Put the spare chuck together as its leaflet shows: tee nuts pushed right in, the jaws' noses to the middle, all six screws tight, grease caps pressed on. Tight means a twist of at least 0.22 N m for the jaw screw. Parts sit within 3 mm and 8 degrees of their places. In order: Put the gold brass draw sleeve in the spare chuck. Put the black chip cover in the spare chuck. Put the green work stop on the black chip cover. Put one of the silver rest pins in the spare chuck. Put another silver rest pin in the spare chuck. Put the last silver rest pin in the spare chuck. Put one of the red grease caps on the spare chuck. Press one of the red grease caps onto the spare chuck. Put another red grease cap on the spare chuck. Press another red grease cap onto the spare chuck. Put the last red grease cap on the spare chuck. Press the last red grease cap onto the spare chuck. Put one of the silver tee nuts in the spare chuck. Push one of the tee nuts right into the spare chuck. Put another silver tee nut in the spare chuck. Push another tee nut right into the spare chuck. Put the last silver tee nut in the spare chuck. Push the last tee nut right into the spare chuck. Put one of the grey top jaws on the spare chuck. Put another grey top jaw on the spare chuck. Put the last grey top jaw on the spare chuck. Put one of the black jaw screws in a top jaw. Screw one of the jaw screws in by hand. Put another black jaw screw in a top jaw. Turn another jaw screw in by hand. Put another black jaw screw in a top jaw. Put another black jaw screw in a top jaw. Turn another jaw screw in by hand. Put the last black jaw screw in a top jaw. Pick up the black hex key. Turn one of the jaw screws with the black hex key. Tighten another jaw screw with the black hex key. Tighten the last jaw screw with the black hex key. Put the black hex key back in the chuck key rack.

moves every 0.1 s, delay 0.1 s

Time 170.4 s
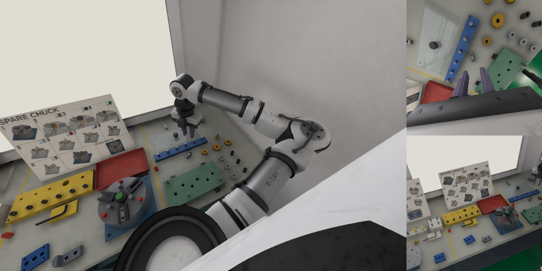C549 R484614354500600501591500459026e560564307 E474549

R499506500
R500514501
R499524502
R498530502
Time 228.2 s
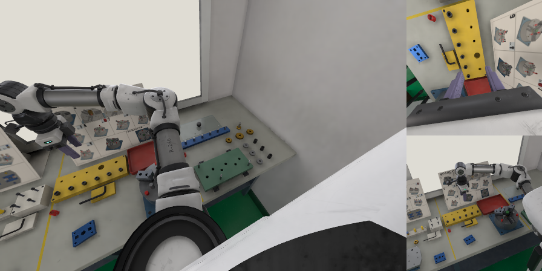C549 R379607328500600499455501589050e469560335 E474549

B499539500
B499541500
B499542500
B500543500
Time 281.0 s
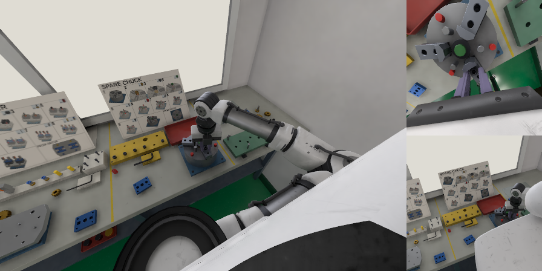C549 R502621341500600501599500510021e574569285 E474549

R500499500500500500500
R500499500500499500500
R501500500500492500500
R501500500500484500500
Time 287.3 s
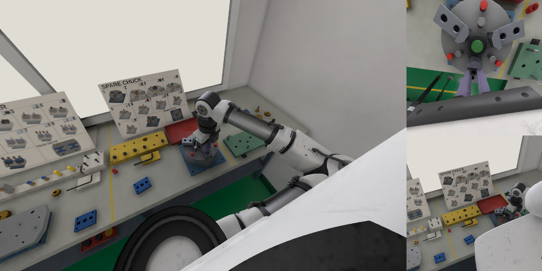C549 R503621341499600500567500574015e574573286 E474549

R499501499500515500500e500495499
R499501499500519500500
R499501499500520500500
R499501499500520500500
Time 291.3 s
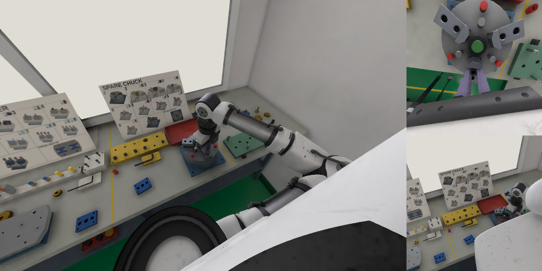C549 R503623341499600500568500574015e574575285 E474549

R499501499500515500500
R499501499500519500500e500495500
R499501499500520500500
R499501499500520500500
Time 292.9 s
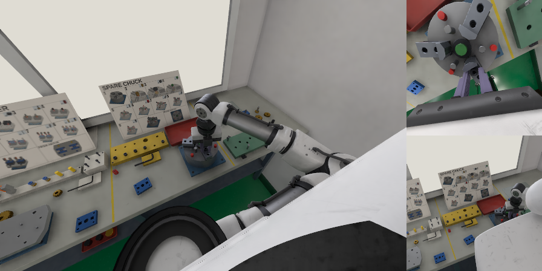C549 R503623341499600501598500521021e574572285 E474549

R501500501500480500500
R501500500500480500500
R501500500500480500500
R501500500500480500500
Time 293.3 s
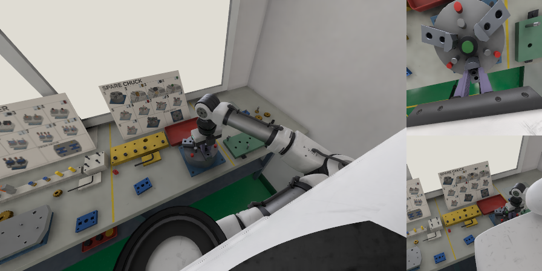C549 R503623341499600501587501549021e574574285 E474549

R501499501500480500500
R501500501500480500500
R501500501500482500500
R500500500500489499500
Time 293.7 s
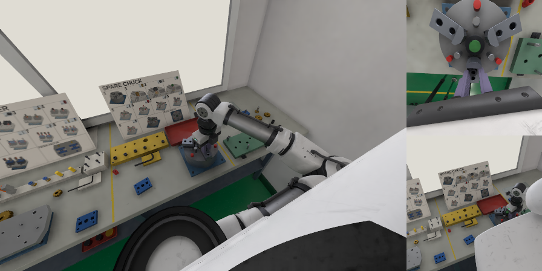C549 R503623341499600500570501572021e574575285 E474549

R500500500500496499500
R500500500500499500500
R500500500500500500479
hold
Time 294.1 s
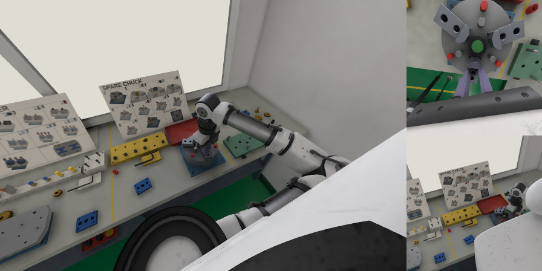C549 R503623341499600500567500574021e574575286 E474549

hold
hold
R500500500500501500500
R500501500500508500500e500497498
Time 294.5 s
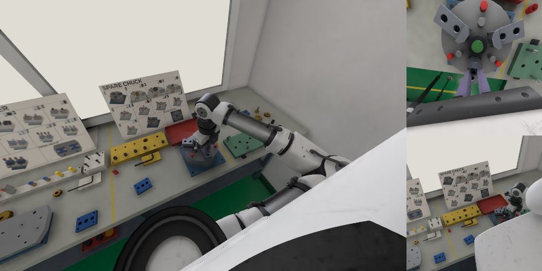C549 R503623341499600500567500574015e574575286 E474549

R499501499500516500500
R499501499500520500500
R499501499500520501500
R499501500500520501500
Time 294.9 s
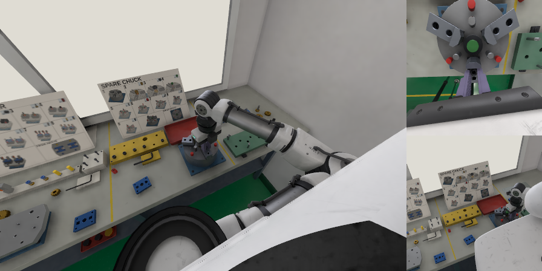C549 R503620341500600501584500555015e574572285 E474549

R499501500500520500500e500495500
R499501500500520500500
R499501499500520500500
R499501499500520501500
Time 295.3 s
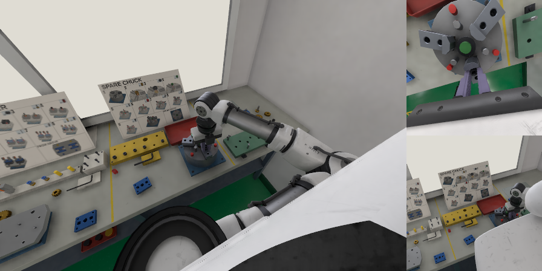C549 R503621341500600501596500528015e574571286 E474549

R498501500500519501500e500496500
R499501500499512500500
R499501500
hold
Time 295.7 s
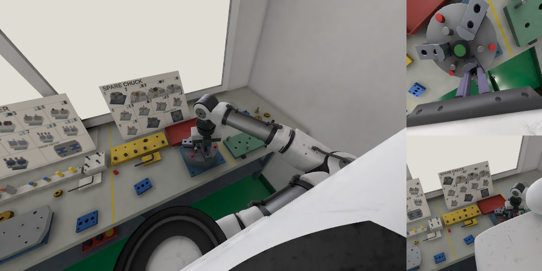C549 R503623341500600501599500510015e574571286 E474549

R499501500500500501500
hold
hold
R499501501500499500514
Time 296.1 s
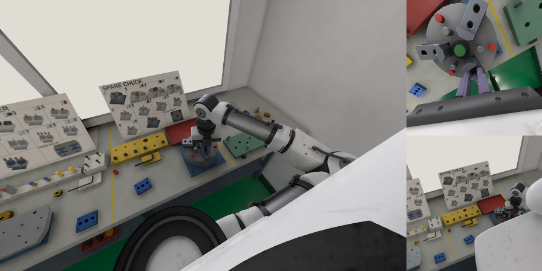C549 R502623341500600501600500510015e574571286 E474549

R499501501500499501506
R499501501500500501500
R499501500
R500500500500498500500
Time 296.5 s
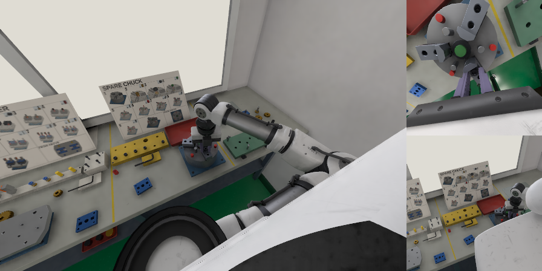C549 R502624341500600501600500510021e574572286 E474549

R501499499500491500500
R501499499500484500500
R501499499500481500500
R501500500500480500500
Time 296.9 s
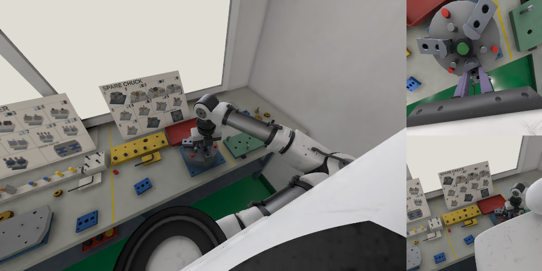C549 R502623341499600501596500529021e574573286 E474549

R502500500500480500500
R502500501500480500500e501500499
R501500501500480500500
R500500500500480500500
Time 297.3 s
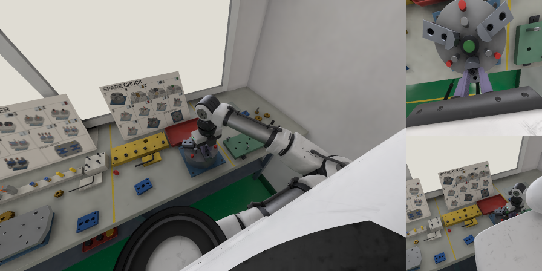C549 R503626341499600500583500555021e574576285 E474549

R500501500500480500500
R501499501500482500500
R501500501500488500500
hold
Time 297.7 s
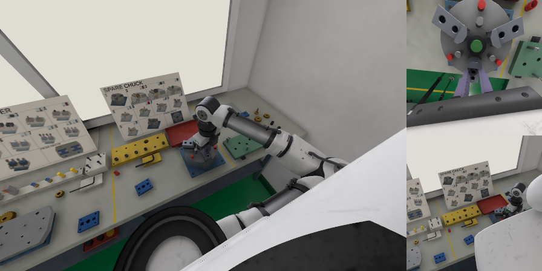C549 R503626341499600500567501574021e574577285 E474549

hold
R500500500500501500479
hold
hold
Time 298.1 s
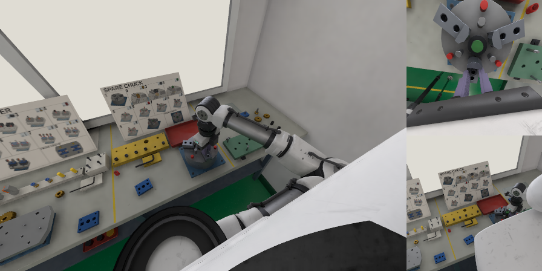C549 R503626341499600500567501574021e574577285 E474549

hold
hold
hold
R500500500500501500500
R499501500500508500500
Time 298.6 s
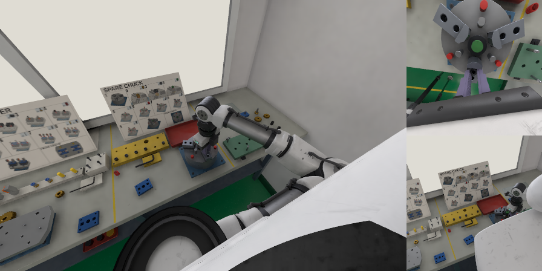C549 R503626341499600500568501574015e574577285 E474549

R499501500500515500500
R499501500500519500500e500496500
R498501500500520500500
R498501500500520500500
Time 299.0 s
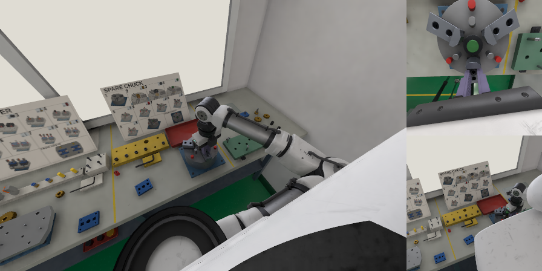C549 R503626341499600500584500555015e574577286 E474549

R499501500500520500500
R499501500500520500500
R498501500500520500500
R498501500500520500500e500494499
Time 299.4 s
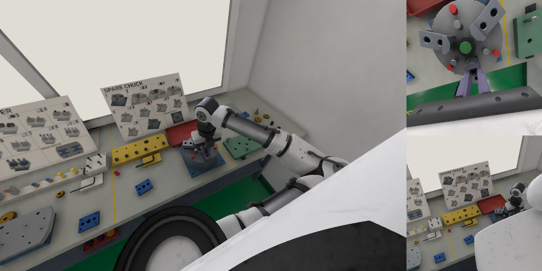C549 R503626341500600501596500528015e574577286 E474549

R499501500500519500515
R499501500500512500506
hold
hold
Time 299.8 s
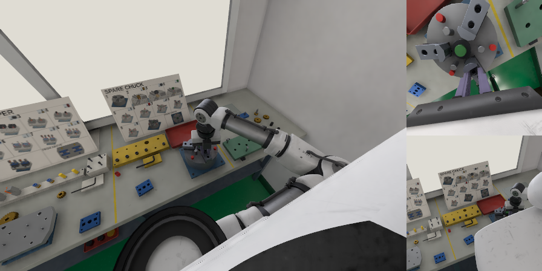C549 R502628341500600501599500511030e574576286 E474549

hold
hold
R501499500500499500500
R501499499500492500500
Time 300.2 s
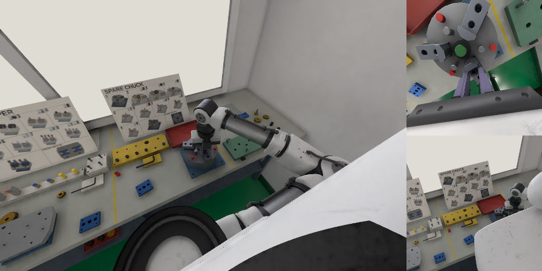C549 R502628341500600501599500511021e574576286 E474549

R501499499500485500500
R501500499500481500500
R502500500500480500500
R502500500500480500500
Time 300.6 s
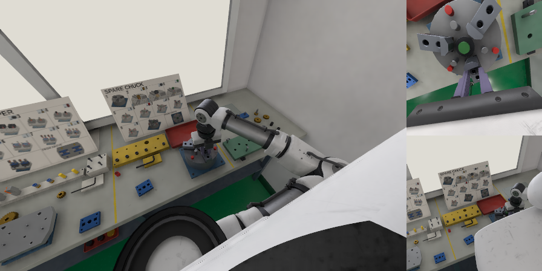C549 R503628341500600501594500535021e574577285 E474549

R501500501500480500500
R500500501500480500500
R500500501500480500500
R501500501500480500500
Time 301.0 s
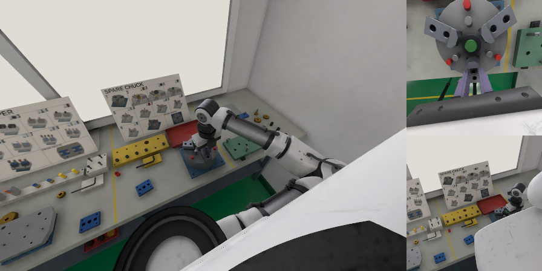C549 R503628341500600500579500561021e574579285 E474549

R501500500500481500500
R501500500500488500500
R500500500
hold
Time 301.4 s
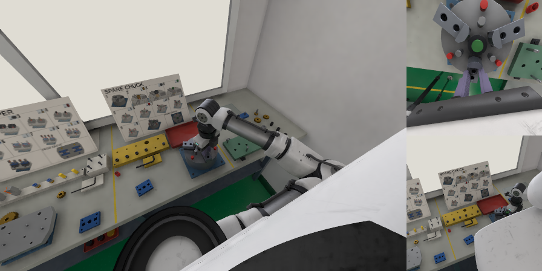C549 R503628341499600500567500574021e574579285 E474549

R500500500500500500479
hold
hold
hold
R500500500500502500500
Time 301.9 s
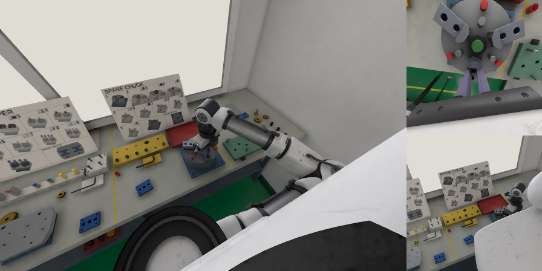C549 R503628341499600500567500575015e574579285 E474549

R499500500500509500500
R499501500500516500500e500497500
R498501500500519500500
R498501500500520500500
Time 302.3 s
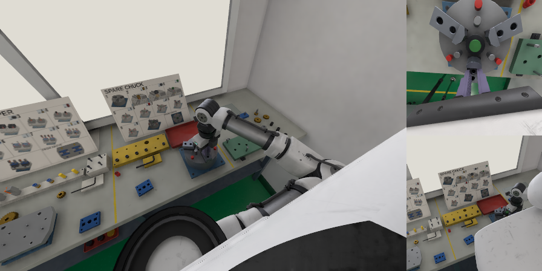C549 R503628341500600500577500563015e574578286 E474549

R498501500500520500500e500497500
R498501500500520501500
R498501501501520501500
R498501501500520500500e500498499
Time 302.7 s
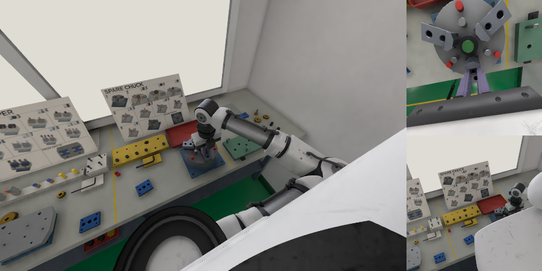C549 R503628341500600500592500538015e574578286 E474549

R498500501500520500500
R498500501500518500514
R499500501501512501506
hold
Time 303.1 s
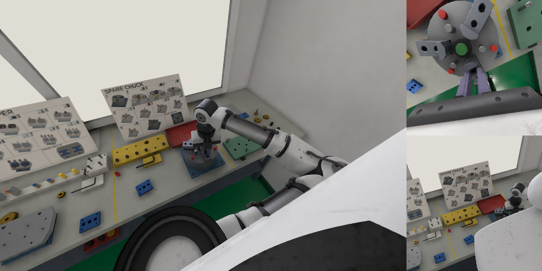C549 R502628341500600500599500512015e574577286 E474549

hold
hold
hold
R500500500500498500500
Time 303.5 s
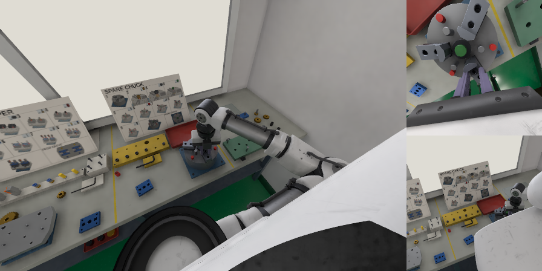C549 R502628341499600501599501510021e574577286 E474549

R501500499500492500500
R501500499500484500500
R501500499500480500500
R501500500500480499500
